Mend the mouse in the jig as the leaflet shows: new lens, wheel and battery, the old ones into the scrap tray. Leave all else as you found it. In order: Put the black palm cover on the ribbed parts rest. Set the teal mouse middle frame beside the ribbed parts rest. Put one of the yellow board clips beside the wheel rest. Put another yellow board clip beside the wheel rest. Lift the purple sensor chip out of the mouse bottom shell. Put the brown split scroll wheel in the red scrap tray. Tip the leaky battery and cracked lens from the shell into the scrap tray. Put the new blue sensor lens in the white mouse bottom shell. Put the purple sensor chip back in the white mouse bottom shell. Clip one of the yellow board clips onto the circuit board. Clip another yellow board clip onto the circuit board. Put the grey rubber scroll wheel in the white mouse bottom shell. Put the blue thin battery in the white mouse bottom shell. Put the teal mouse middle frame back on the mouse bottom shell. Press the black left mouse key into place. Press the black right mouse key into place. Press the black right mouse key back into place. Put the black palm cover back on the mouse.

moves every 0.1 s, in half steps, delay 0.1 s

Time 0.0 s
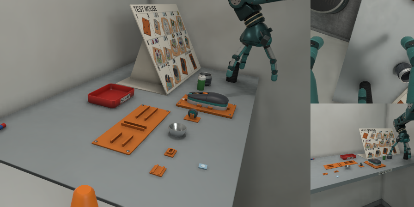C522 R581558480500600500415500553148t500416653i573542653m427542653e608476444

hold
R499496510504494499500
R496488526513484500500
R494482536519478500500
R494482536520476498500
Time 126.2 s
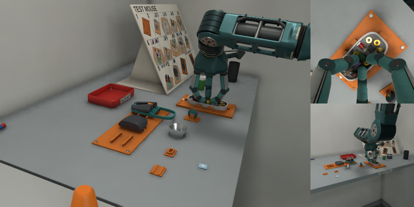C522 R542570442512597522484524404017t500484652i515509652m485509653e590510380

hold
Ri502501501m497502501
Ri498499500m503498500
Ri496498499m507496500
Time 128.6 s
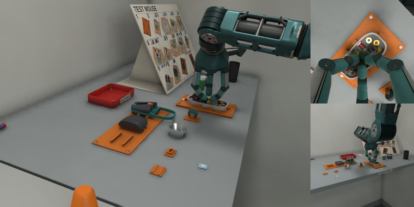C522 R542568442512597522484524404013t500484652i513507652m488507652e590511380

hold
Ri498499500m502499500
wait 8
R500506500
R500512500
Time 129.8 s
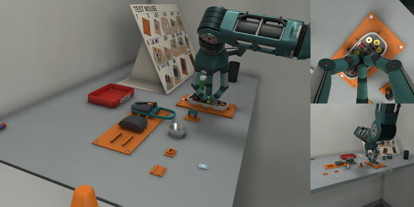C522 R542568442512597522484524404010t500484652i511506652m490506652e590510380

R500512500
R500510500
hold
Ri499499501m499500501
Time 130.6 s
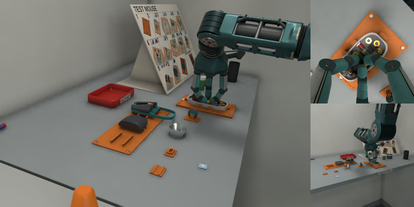C522 R542570442512597522484524404010t500484653i511506654m490506653e589510380

Ri498499498
Ri499499497
R500504500t500499500
R500496500i500500498
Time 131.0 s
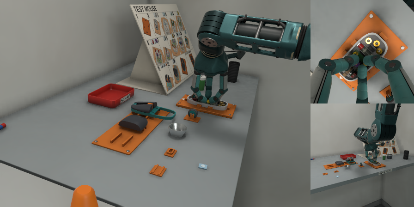C522 R542570442512597523484524404010t500484653i510506652m489506653e589510380

R500488500t500499500i501500500
R500488500i501501501m501499499
Rt500501500i502501503m501499500
Ri501500502
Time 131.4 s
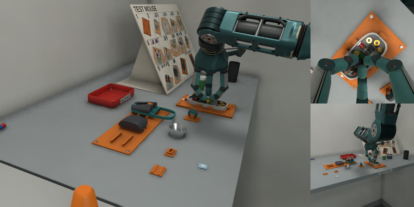C522 R542568442512597522484524404011t500483653i511506652m489506652e590511380

hold
Ri499499499
R500496500
R500488500
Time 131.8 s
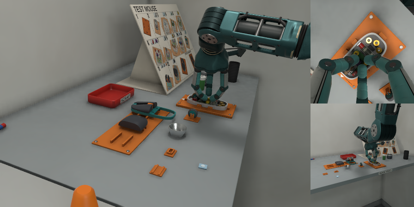C522 R542568442512597522484524404010t500484653i511506653m490506653e590510380

R501484492
R502488469
R508498446
R518506428
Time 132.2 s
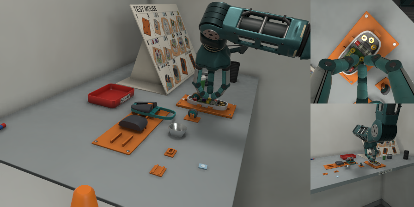C522 R542565437512597522484524404010t500484653i511506652m490506653e591511379

R523512425
R524520434
R520526452
R511524472
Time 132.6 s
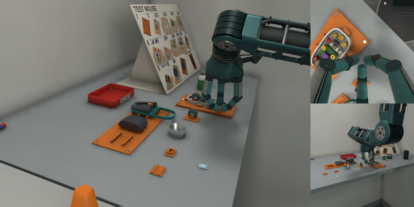C522 R547569423512597523484525404010t500484653i511506652m490506653e599512373

R506520489
R501514498
R500508500
hold
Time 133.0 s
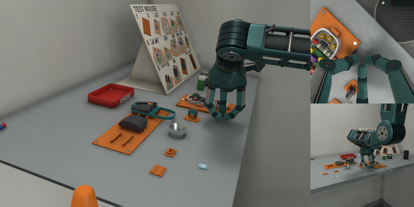C522 R548573420512597522484524404010t500484653i511506652m490506653e602512373

hold
R496492492i503502500m497502500
R494486481497496501500t500495500i508504500m492505500
R487484464495490503500t500489500i512507500m488507500
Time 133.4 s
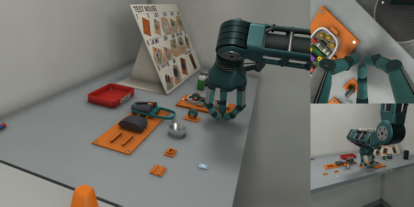C522 R548572419512597522485524404012t500484653i512507652m489507653e601512373

R481486449491486503500t500485500i515509501m485509500
R475488435489484503500t500483500i516509501m484509500
R473490423489484503500t500482500i516509500m483510500
R470492418491484503500t500482500i516509500m483510500
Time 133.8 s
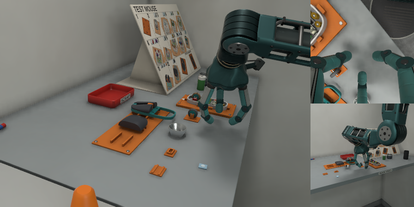C522 R543569407508598517495517402050t500466653i529516653m472516653e603512372

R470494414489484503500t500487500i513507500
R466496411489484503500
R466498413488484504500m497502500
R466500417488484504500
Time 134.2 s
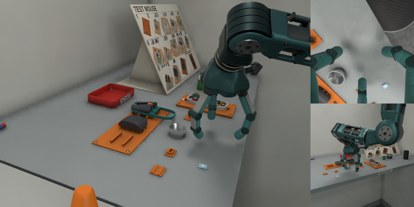C522 R536568387504599511507511401081t500451653i543525653m458524653e601512371

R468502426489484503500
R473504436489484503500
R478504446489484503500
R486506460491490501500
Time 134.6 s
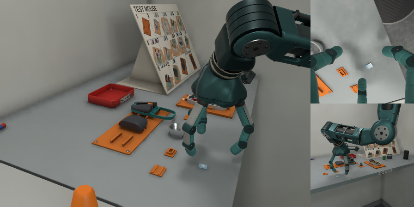C522 R530568372501600503518503402083t500450653i543525653m457525653e597512369

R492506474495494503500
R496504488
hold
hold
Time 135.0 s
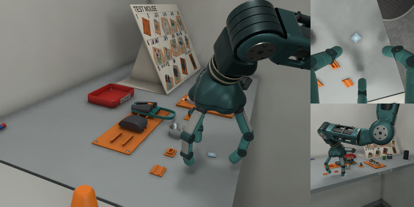C522 R528569367500600500523500403083t500450653i543525653m457525653e596512368

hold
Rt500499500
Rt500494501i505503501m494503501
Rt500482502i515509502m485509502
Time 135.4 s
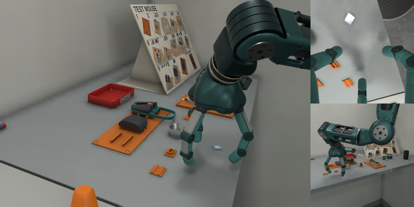C522 R528569367500600500523500403083t500450653i543525653m457525653e596512368

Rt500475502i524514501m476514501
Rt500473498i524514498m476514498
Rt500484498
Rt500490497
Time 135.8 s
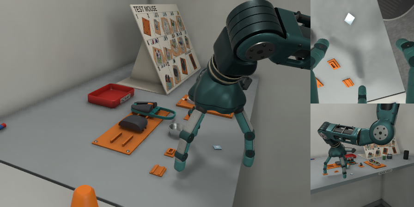C522 R528569367500600500523500403141t500421654i569540654m432539654e596512368

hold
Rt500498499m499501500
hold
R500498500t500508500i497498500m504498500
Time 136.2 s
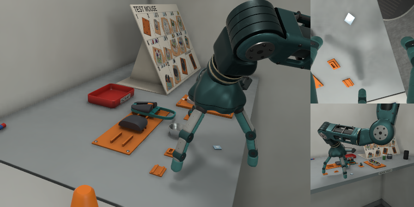C522 R528569367500600500523500403148t500415652i573542652m427542652e596512368

R506496502500502500500t500513500i492495500m509495500
R513494506499504497500t500513500i490494500m511494500
R518494516499506497500t500509500i490494500m510494500
R521496526500506500500t500506500i490494500m510494500
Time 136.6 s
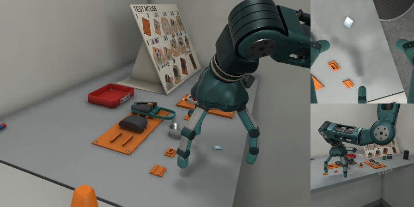C522 R530568368501600500520500402128t500428652i563537653m437536652e597512369

R523500537500506500500t500504500i490494500m510494500
R523502546500506500500t500504500i490494500m510494500
R522504547502506501500t500506500i490494500m510494500
R520508542502506501500t500508500i490494500m511494500
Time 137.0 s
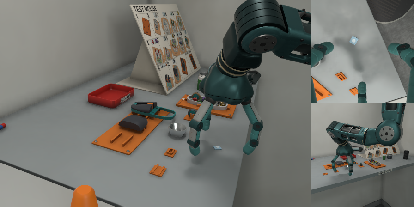C522 R535568377500600499516499401106t500435652i551530653m449530652e602512371

R516510535500508500500t500509500i490494500m510494500
R511512525500508500500t500509500i490494497m510494496
R506514515t500508500i490494492m510494491
R502514507t500508500i490494488m510494487
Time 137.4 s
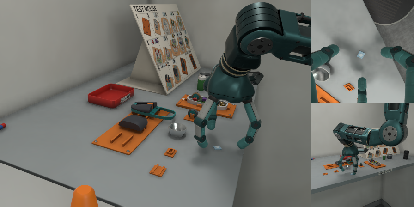C522 R538571383500600499511499401079t500446652i539522651m462522650e605512371

R501510503t500510498i489494487m511494488
R500508500500502500500t500512493i490494491m510494492
Rt500511490i492495496m505497497
Rt500512487i498499499m503498499
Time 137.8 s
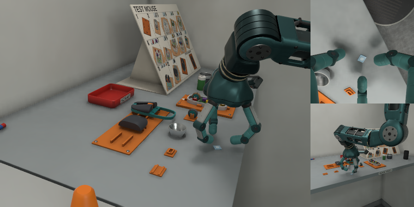C522 R538573384500600500510500400050t500459648i526515637m475515637e606512371

Rt500512491i497498500m503498500
Rt500509495
Rt500505500i499499500m501500500
Rt500496502i496498498m504498498
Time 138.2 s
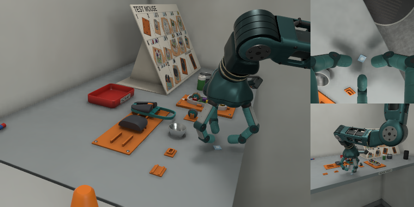C522 R538573384500600500510500400036t500472637i522513637m478513637e605512371

Rt500495500i500500499m501500500
Rt500502498
Rt500506498i501501501
hold
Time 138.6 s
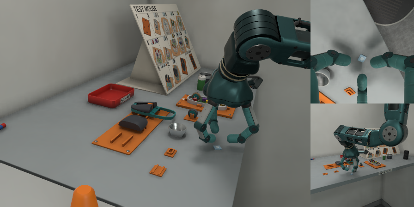C522 R538573384500600500510500400035t500471637i521512636m479512636e605512371

R500502500
R502510501502496501500
R503518503
R504520501
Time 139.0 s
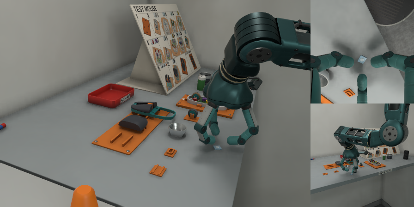C522 R538574384500600500512500401033t500475637i522513637m479512636e606512371

R500516500500498500500
R498512499
R500510500500500500500
hold
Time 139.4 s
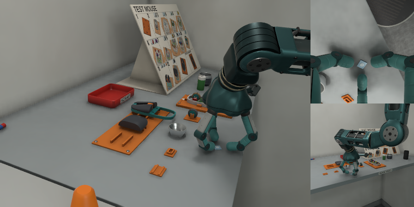C522 R538578384500600500513500401033t500475637i522513637m479512637e606512371

hold
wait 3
R498502499
R498504499
hold
